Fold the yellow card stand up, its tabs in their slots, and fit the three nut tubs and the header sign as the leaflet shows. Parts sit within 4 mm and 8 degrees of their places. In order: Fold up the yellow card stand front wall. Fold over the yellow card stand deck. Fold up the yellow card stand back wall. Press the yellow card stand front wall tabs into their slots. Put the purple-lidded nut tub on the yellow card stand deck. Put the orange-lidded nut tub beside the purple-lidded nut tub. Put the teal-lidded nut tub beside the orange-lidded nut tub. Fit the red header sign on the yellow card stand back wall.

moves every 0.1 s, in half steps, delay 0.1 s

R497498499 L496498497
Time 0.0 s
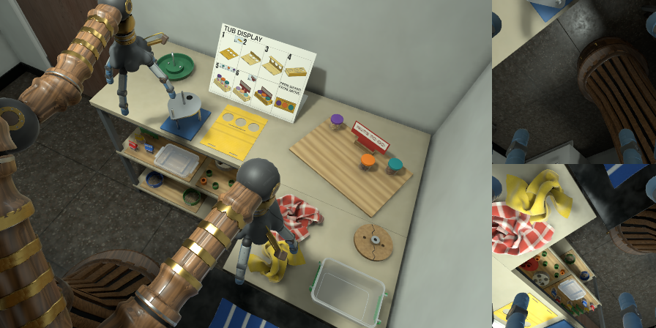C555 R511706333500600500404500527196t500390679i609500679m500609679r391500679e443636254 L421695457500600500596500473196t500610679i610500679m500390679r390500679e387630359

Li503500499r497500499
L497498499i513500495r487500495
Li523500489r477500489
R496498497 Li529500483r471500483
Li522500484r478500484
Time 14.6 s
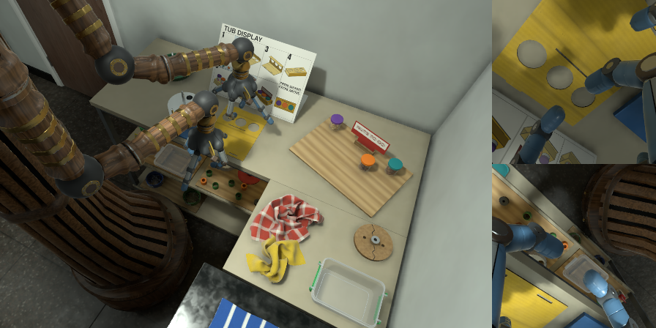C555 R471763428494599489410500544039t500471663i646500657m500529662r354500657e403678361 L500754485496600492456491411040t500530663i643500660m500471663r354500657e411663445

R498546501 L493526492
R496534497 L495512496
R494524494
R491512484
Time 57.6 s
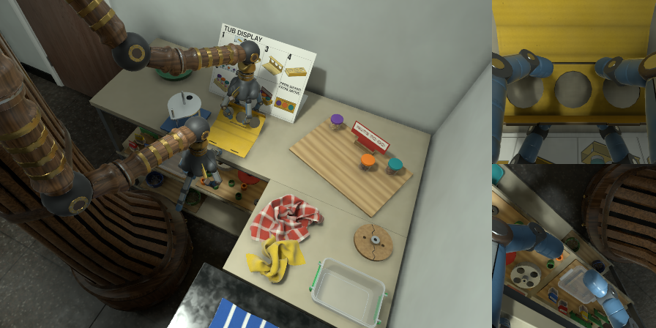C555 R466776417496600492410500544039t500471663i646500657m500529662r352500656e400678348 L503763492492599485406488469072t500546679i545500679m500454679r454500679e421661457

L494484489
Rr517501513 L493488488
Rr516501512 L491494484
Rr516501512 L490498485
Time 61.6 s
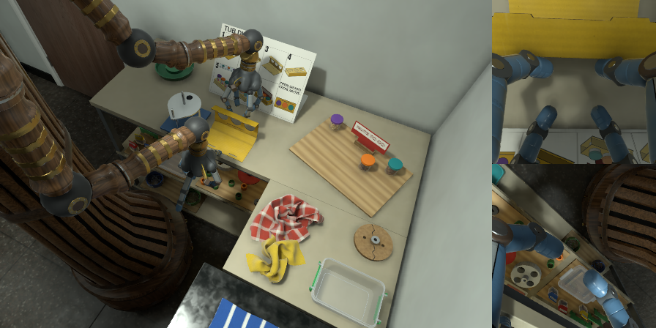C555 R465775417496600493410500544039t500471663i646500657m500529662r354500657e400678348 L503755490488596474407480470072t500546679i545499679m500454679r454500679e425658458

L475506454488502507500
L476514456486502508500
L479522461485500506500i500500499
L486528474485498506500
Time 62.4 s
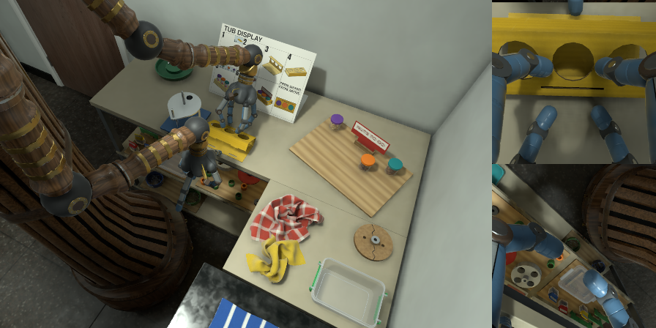C555 R466776416496600493410500545039t500471663i646500657m500529662r354501657e400678348 L496765478477586454410463477072t500546679i546500678m500454679r454500679e430656464

Rr514500511 L493508488496500500500t500499500
Rr514499511 L487500480502500499500
L486494478505498497500i500500501
L487492480507498496500
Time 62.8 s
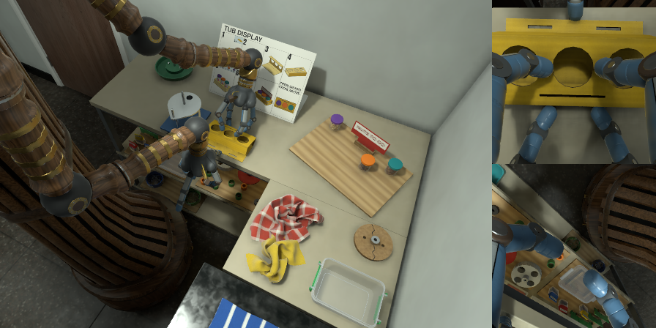C555 R466775417496600493410500544039t500471663i646500657m500529662r354500658e399678347 L495766475476584452410462478072t500545679i546500678m500454679r454500679e432655467

L489492481507500496500t500501500
Rr514500511 L490494482510502497500e477510462
L490492482510500497500r500501500e474510462
L491492484507500496500e477508474
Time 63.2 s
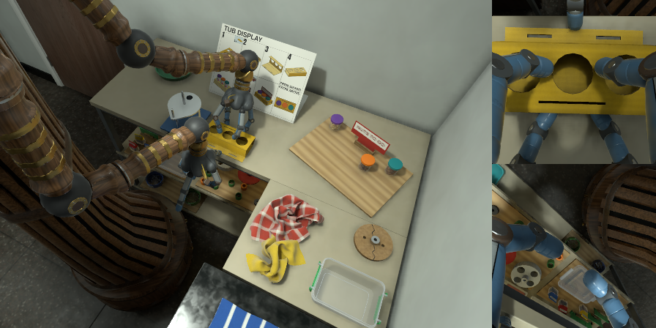C555 R465775417496600493410500544039t500471663i646500657m500529662r354500658e399678348 L493765471479589459409467475073t500546679i546500679m500454679r454499679e423660456

Rr513500511 Lr501502499
Lm501500500
hold
Rr516500512 Li500499500
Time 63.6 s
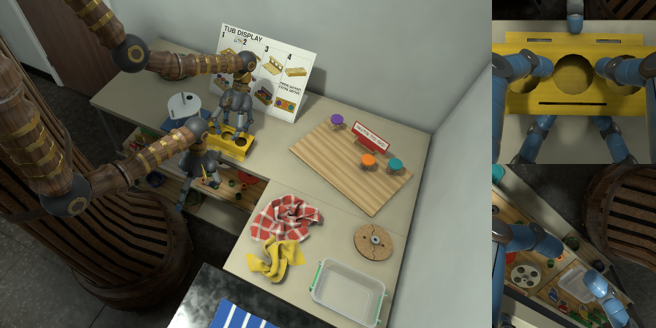C555 R466775417496600493410500544039t500471663i646500657m500529662r355500659e400678348 L492764470480589460409468475073t500546679i546501679m500454679r454500679e421660454

Rr516500512
Rr515500511 Lr502502500
Rr511500509
L496500497498500501500
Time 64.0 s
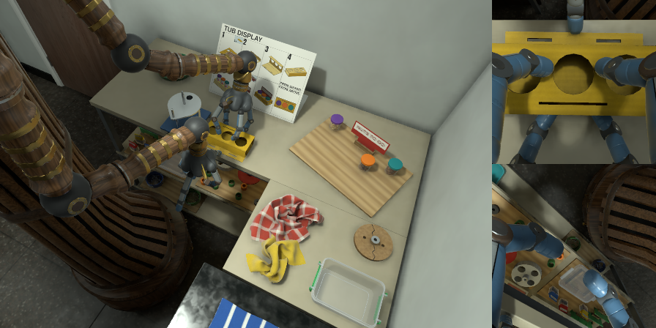C555 R466775417497600493410500544039t500471663i646500657m500529662r355500659e399678348 L492764470480589460409468475073t500546679i546500679m500454679r454500679e421660454

Rr511501509 L494500494496502502500r502501500
Rr513501510 L495500491496502502500i500499499
Rr514500510 L496500493496502502500
Rr513500509
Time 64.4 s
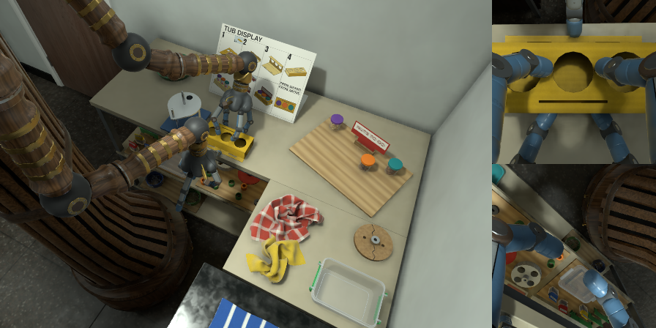C555 R466775416496600493410500544039t500471663i646500657m500529662r355500658e399678348 L492765469479588458409467477073t500546679i546500679m500454679r454500679e422660455

Rr511500508
Rr511500509
Rr510500508
L496500497m501501501
Rr511500509 L495502496496498502500i499500501r503501500
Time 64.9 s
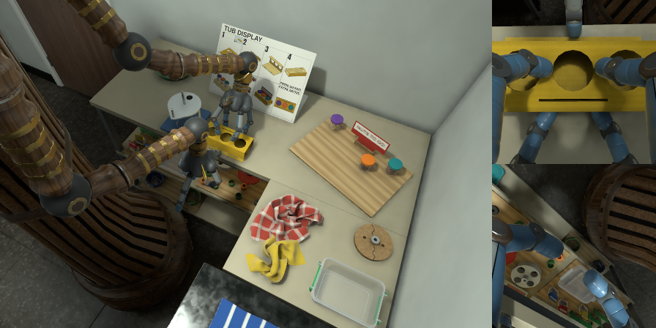C555 R465776416496600493410500544039t500471663i646500657m500529662r355500658e399678348 L492764469478588458409466477073t500546679i546500678m500454679r454500679e422660455

L496504493
L496504493505500497500r503501499
Rr510500508 L493502492511500494500
L494502494507500496500m502501499r504501499
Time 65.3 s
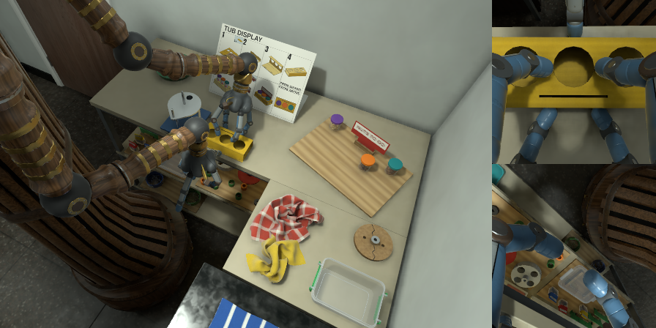C555 R465775416496600493410500544039t500471663i646500657m500529662r355500658e399678347 L492765468479588458409467477073t500546679i546500679m499454680r453500680e422660455

Li501500500
Rr509500508 Lm502502499
Lm502502499
R496504497 Lr503502499
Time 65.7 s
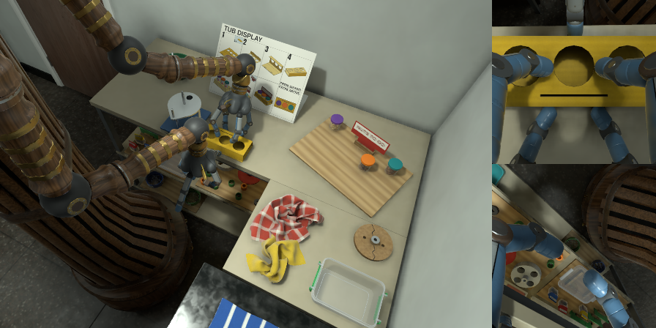C555 R465776416496600493410500544039t500471663i646500657m500529662r355500658e399678348 L491765468480590461408469476073t500546679i546501679m500454679r454499679e419661453

R496494497r512500509
R496486497r512500509 L496500502
R496482502493502504500 Li499498499
R497484504r504500503 Lm499500500r499499500
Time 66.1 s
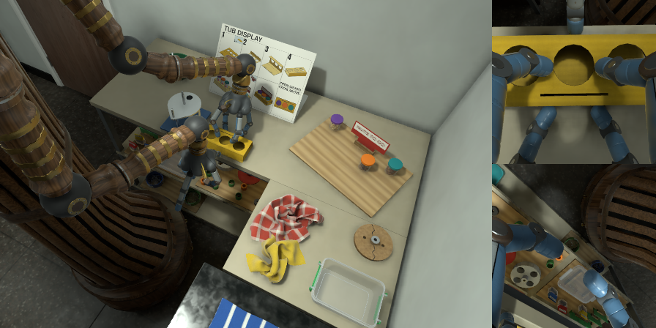C555 R465774416496600492410500544039t500471663i646500657m500529662r360500663e399678348 L492766468480590461408469476072t500546679i547501679m501455679r456501678e419661453

R500490509r503500502 Lr498499500
R503496510r491500493
R503498510r489500492
R502498508r490500492 Li500500501
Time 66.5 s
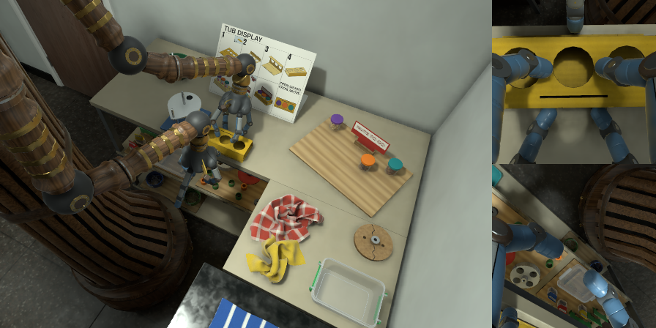C555 R466772418494599490411500545039t500471663i646500657m500529662r361500664e400678351 L491766468480590461408469476072t500546679i546499678m500455679r455500678e419661453

R501498506r496500496
R500498504r496500496
R501498506 L497502499i500501501
Rr493500493 L497504499
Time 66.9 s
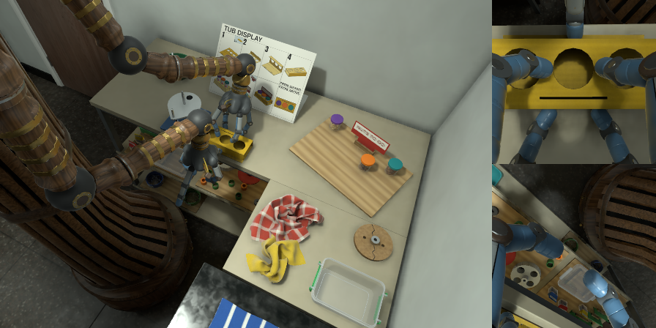C555 R466771419494599490411500545039t500471663i646500657m500529662r359500662e401678352 L491766468480590461408469476072t500546679i545499679m500454679r454500678e419661453

R500498504r492500492 L497504499
Rr491500491
Rr490500490 Li501500501
Rr489499489
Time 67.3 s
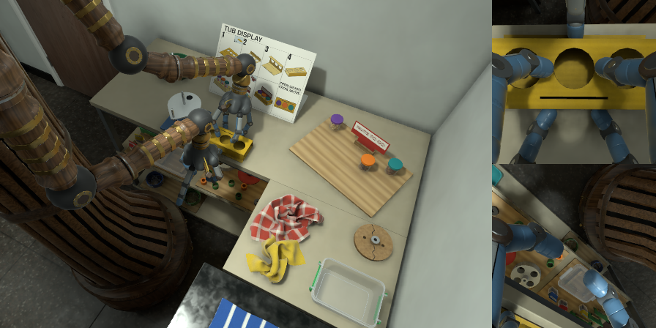C555 R467771419494599489411500545039t500471663i646500657m500529662r360500663e401678353 L492766468480590460408469476072t500546679i545500679m500455679r454500678e419661454

R497498499r489499488
R492496489r488499488
R486494478r489499488
R481496469r492500491
R482496467r498500498 L496500500
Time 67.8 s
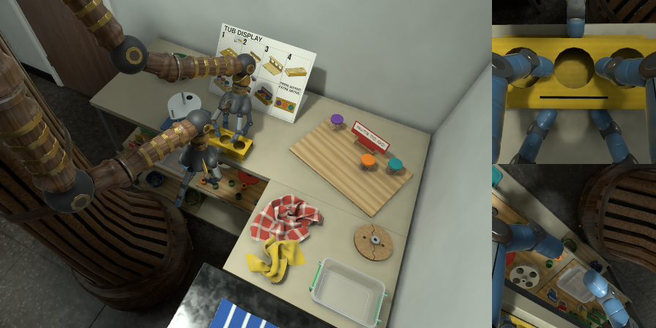C555 R465771417494599489411500545039t500471663i646500657m500529662r354499658e400678349 L492766468480590460408469476072t500546679i545500679m500455679r454500678e419661454

R483496468r500501500e497496465 L496494500
R485496476 L498486501i501500500
R491498487r498500498 L499478503i500500499
L498478501
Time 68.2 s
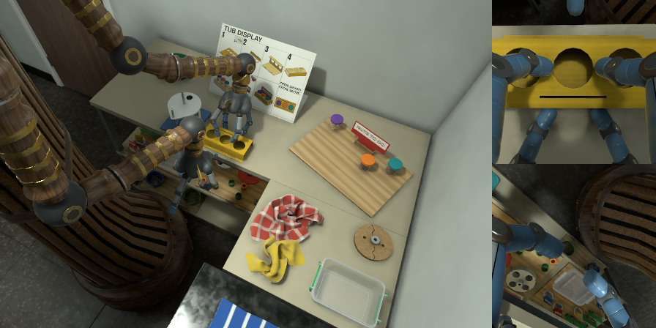C555 R462770410495599490411500545039t500471663i646500657m500529662r356500659e398677341 L492765468480590461408469476072t500546679i546500680m500455679r454500678e419661453

R498498501 L498488501
hold
hold
hold
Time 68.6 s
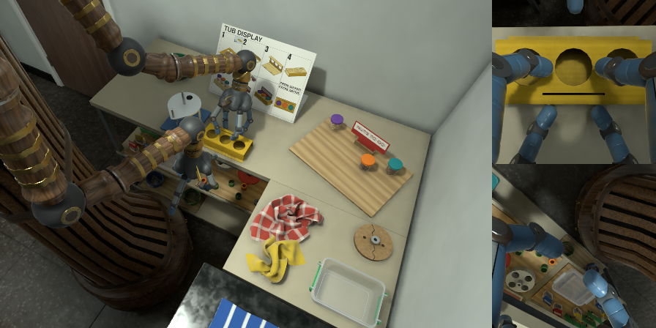C555 R461770410494599490411500545039t500471663i646500657m500529662r356500659e398677341 L492762468480590461408469476072t500546679i546500679m500455679r454500678e418661452

R497482499 L497482499
R501462493 L497462499
R508452468 L496440500
R517452439502502499500 L496420500e495496475
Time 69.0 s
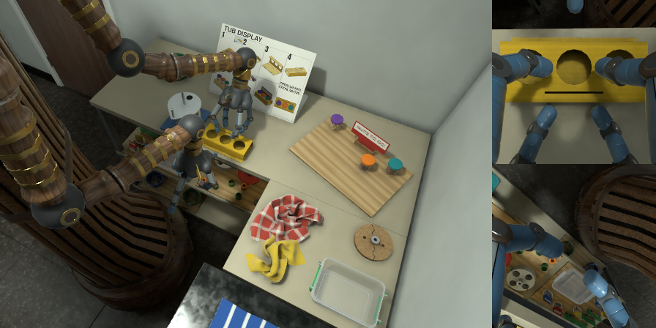C555 R462766409495599490411500545039t500471663i646500657m500529662r356500659e398676339 L492758468480590461408469475072t500546679i546500679m500455679r454500678e417662451

R524458419 L493408499e496494472
R526466410502500499500 L492406498e496494477
R526474418 L490416499e499494482
R522476428502500499500 L490426499e505492484
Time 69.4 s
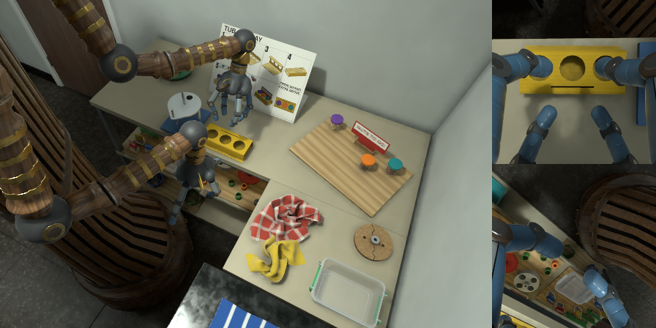C555 R467757393495600491411500546039t500471663i646500657m500529662r356500659e394674329 L491739468481590462408470475072t500546679i546500679m500455679r454500678e414662445

R518476438 L491432500e528468455
R516480441501500497500 L489438501e553438426
R518480445 L489440497e558428423
R517480443 L491442496e552430437
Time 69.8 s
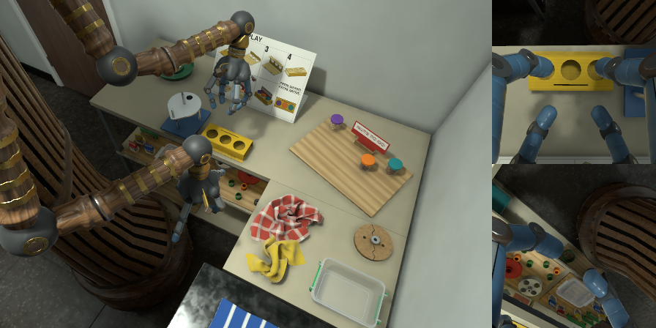C555 R472751376496600493411500545039t500471663i646500657m500529662r356500659e390670320 L489722468481590460408470475072t500546679i546500679m500455679r454500678e421652430

R519476435502500499500 L490434499e552424442
R524472419 L487422501e552416442
R525468409502500499500 L487428501e544426455
R527466408504500498500 L488446500e532446471
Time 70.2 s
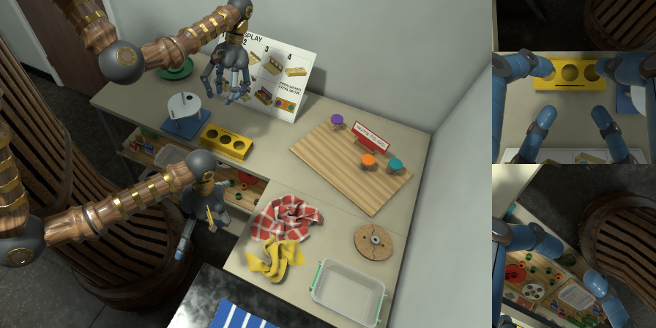C555 R477746360497600494411500545039t500471663i646500657m500529662r356500659e387667314 L487707467482590460408470475072t500546679i546500679m500455679r454500678e430635418

R526466406 L494470501e520468487
R527468408501502497500 L496488502
R527468408501502497500
R527468408504500498500
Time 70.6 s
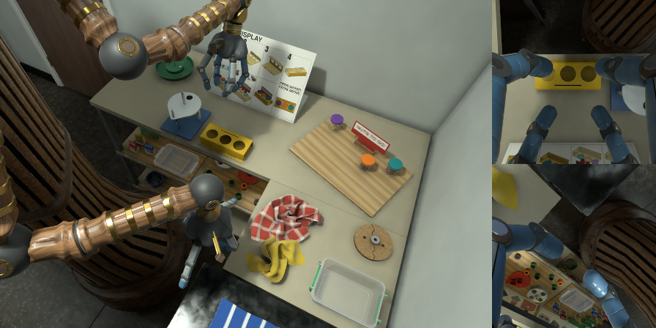C555 R483740341498600496411500546039t500471663i646500657m500529662r356500659e386665309 L486702467481590461408469475072t500546679i546500679m500455679r454500678e432632416

R529466407
R529466407501500497500
R526468410501500497500
R525470416501500497500
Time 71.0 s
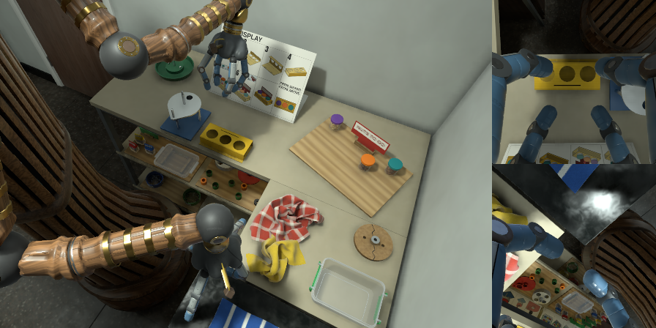C555 R489732320499600499411499545039t500471663i646500657m500529662r356500659e387662304 L486702467480590461408469476072t500546679i546500679m500455679r454500678e432632416

R519474430501500497500
R512480450
R506488474
hold
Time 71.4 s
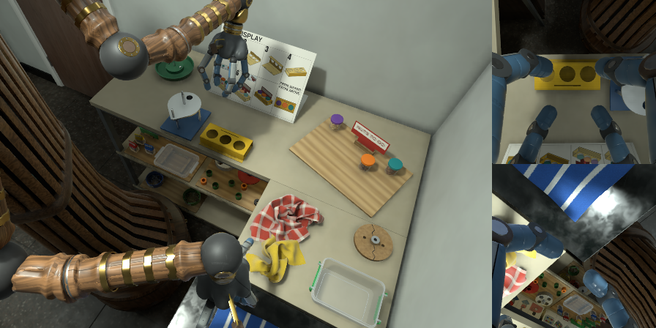C555 R494727304499600500411499545039t500471663i646500657m500529662r356500659e390659298 L486702467480590461408469476072t500546679i546500679m500455679r454500678e432632416

hold
hold
hold
L498498501
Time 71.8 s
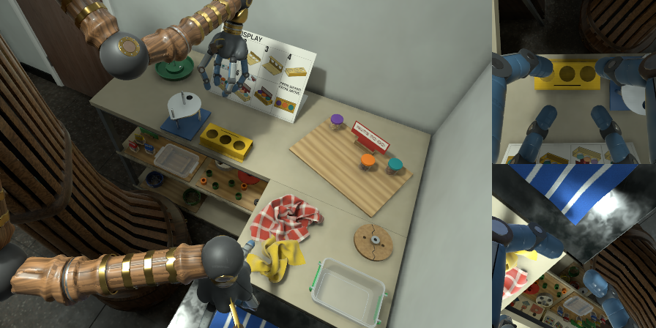C555 R494727303500600500411500545039t500471663i646500657m500529662r356500659e390658297 L486702467480590461408469476072t500546679i546500679m500455679r454500678e432632416

R496498500
L497498504
hold
L496498502
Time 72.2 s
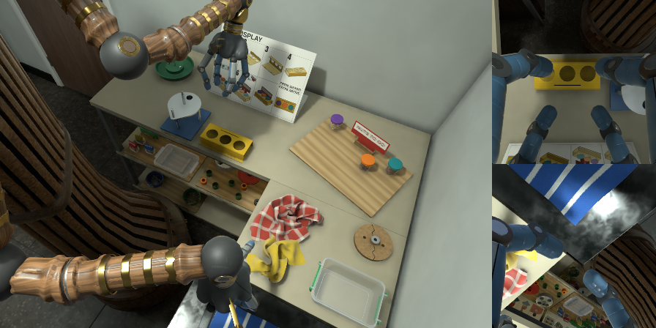C555 R494727303500600500411500545039t500471663i646500657m500529662r356500659e390658297 L486702467480590461408469476072t500546679i546500679m500455679r454500678e432632416

hold
R496498502t500498501i499500501m500502502r498500498
Rt500486509i493500506m500514510r504500503
Rt500460519i481500514m500540519r517500512
Rt500438516i471500518m500564516r525500515
Rt500444506i471500515m500562505r521500511
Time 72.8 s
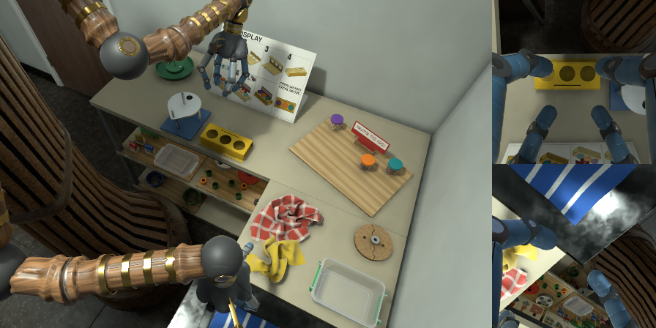C555 R494727303500600500411500545073t500453674i639500664m500545674r365500666e390658297 L486702467480590461408469476072t500546679i546500679m500455679r454500678e432632416

Rt500460497m500542497r517500507
Rr509500502
hold
hold
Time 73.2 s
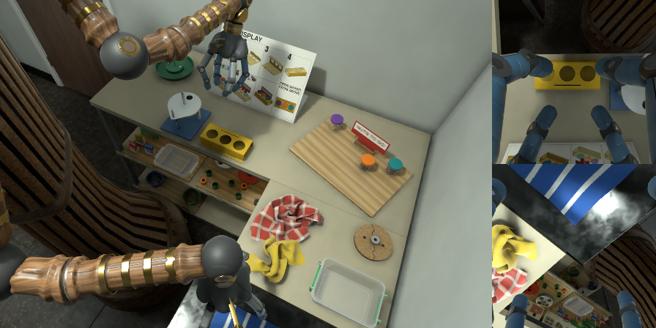C555 R494727303500600500411500545196t500391679i610500678m500609679r390500679e390658297 L486702467480590461408469476072t500546679i546500679m500455679r454500678e432632416

Rt500509499i495500500m500497499r503500500
R496496502t500513499i490500500m500491499r509500500
Rt500511499i488500500m500489499r512500500
Rt500507500i488500500m500488500r512500500
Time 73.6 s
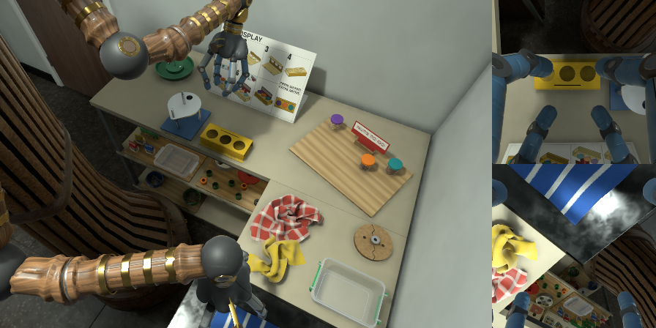C555 R494727303500600500411500545182t500401679i602500679m500602679r398500679e390658297 L486702467480590461408469476072t500546679i546500679m500455679r454500678e432632416

Rt500505500i488500500m500488500r512500500
Rt500505500i488500500m500487500r512500500
Rt500505500i488500500m500488500r512500500
Rt500506500i488500500m500488500r512500500
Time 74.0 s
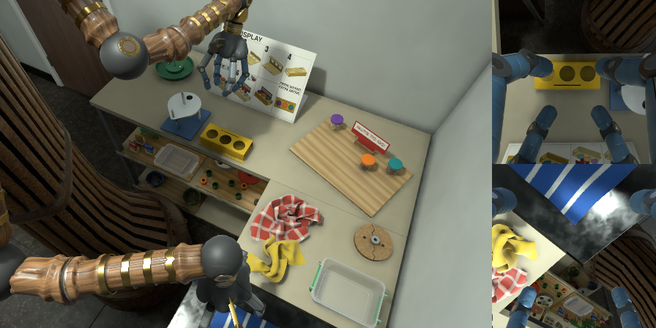C555 R494727303500600500411500545162t500408679i589500679m500589679r411500679e390658297 L486702467480590461408469476072t500546679i546500679m500455679r454500678e432632416

Rt500508500i488500500m500487500r512500500
Rt500509500i488500500m500488500r512500500
Rt500509500i488500500m500488500r512500500
Rt500509500i488500500m500488500r512500500
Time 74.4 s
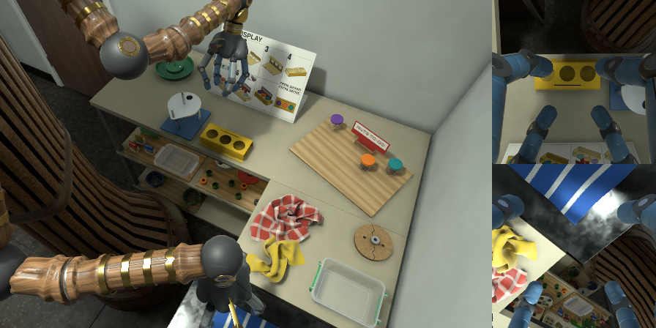C555 R494727303500600500411500545137t500417679i574500679m500574679r426500679e390658297 L486702467480590461408469476072t500546679i546500679m500455679r454500678e432632416

Rt500509500i488500500m500488500r512500500
Rt500509500i488500500m500488500r512500500
Rt500512500i488500500m500488500r512500500
Rt500512500i495500500m500490500r506500500
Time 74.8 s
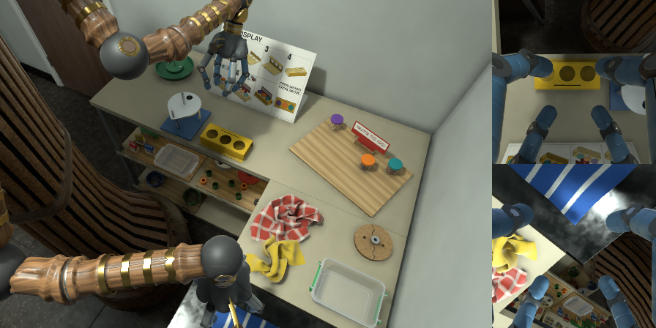C555 R494727303500600500411500545108t500430679i558500679m500558679r442500679e390658297 L486702467480590461408469476072t500546679i546500679m500455679r454500678e432632416

Rt500512500i495500500m500495500r505500500
Rt500512500i496500500m500497500r504500500
Rt500501500i497500500m500497500
Rt500509497i482500495m500483495r518500495
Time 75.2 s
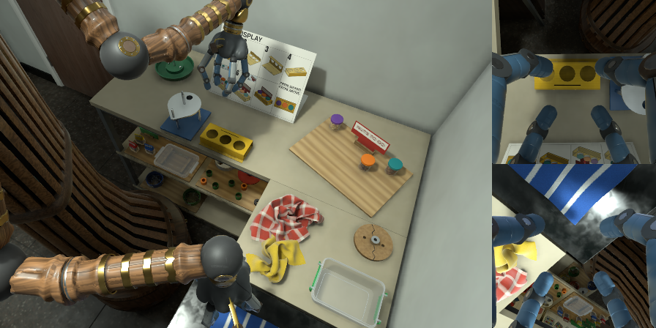C555 R494727303500600500411500545085t500446679i551500679m500550679r449500679e390658297 L486702467480590461408469476072t500546679i546500679m500455679r454500678e432632416

Rt500503500i499500500m500500501r501500500
Rm500504501
Rt500500501
Rt500501501
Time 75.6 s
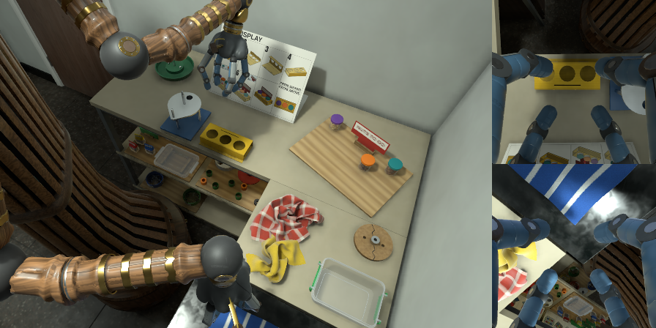C555 R494727303500600500411500545079t500449678i548500678m500548679r453500678e390658297 L486702467480590461408469476072t500546679i546500679m500455679r454500678e432632416

hold
hold
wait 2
B501498505
B502495514
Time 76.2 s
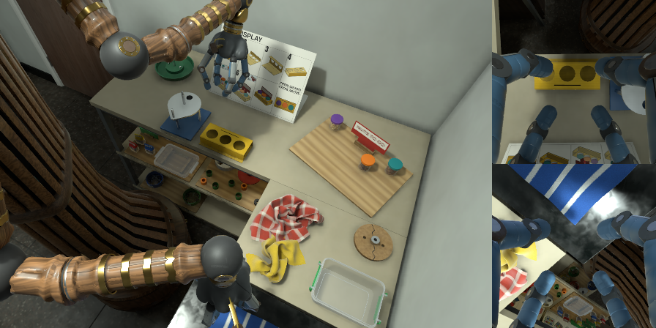C555 R494727303500600500411500545080t500450679i549500679m500549679r451500679e390658297 L486702467480590461408469476072t500546679i546500679m500455679r454500678e432632416

B503492524
B504490532
B505487540
B506484548
